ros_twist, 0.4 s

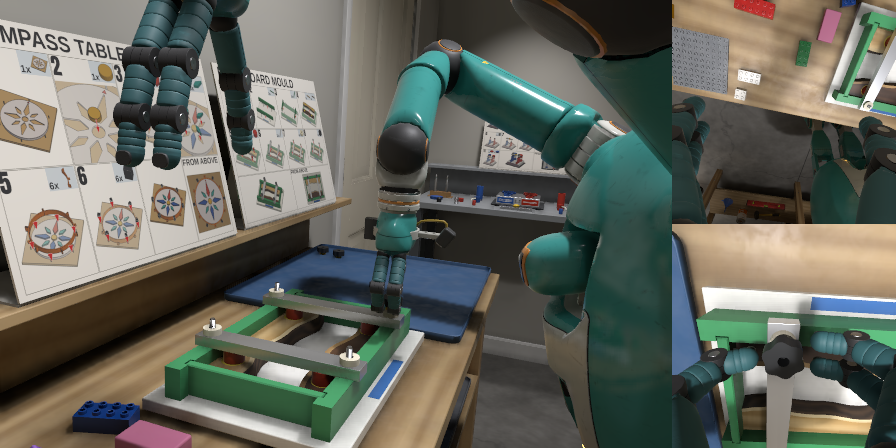R 364 -72 947, 0 -1 -100, 6 100 -1, 39, tips 0 -29 129, 12 28 130, -12 28 130. L 470 337 1199, 0 0 -100, 0 -100 0, 126, tips 0 75 145, 12 -74 147, -12 -74 147. Base. Camera 298 702 1218, 19 -96 -19, -98 -20 5

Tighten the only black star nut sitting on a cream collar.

right_twist: {linear: {x: -0.001, y: 0.002, z: 0.001}, angular: {x: 0.00, y: 0.02, z: 2.00}}
right_gripper: {position: 0.040}
right_thumb: {thumb_x: 0.000, thumb_y: 0.000, thumb_z: 0.000}
right_index: {index_x: 0.000, index_y: 0.000, index_z: 0.000}
right_middle: {middle_x: 0.000, middle_y: 0.000, middle_z: 0.000}
left_twist: {linear: {x: 0.000, y: 0.000, z: 0.000}, angular: {x: 0.00, y: 0.00, z: 0.00}}
left_gripper: {position: 0.126}
left_thumb: {thumb_x: 0.000, thumb_y: 0.000, thumb_z: 0.000}
left_index: {index_x: 0.000, index_y: 0.000, index_z: 0.000}
left_middle: {middle_x: 0.000, middle_y: 0.000, middle_z: 0.000}
cmd_vel: {linear: {x: 0.000, y: 0.000}, angular: {z: 0.000}}
